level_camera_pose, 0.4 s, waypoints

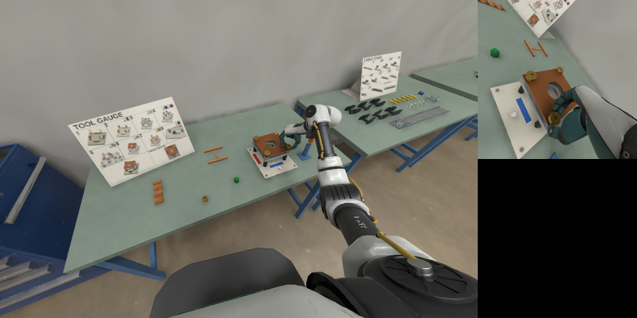R 239 539 560, 1 100 0, -80 1 60, 29, tips 15 25 124, 23 68 125, 6 69 125, -10 40 64, -21 39 58. Base. Head -12 48. Camera 1502, 0 75 66, 100 0 0
R560635390501600500420501560029t500500500i500500500m500500500r500500500l500500500 B500500500 E500500

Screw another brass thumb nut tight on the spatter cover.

R560635390500600500401500514028r500500502l500500501
